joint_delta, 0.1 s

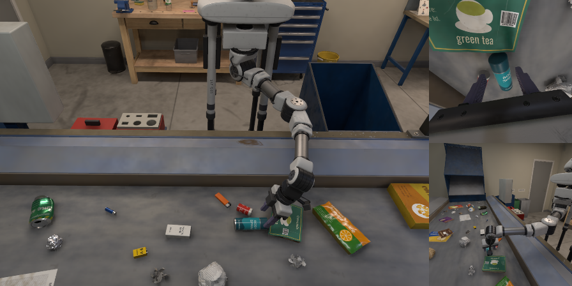R joints -38 84 89 51 74 82 77, 905 60 900, 1 -38 -93, 100 3 0, 60. Torso joints 679. Base. Camera 1462 -135 1756, -75 0 -67, -1 100 1

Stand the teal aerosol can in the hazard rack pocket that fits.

R506477510491510479510500 B500500500
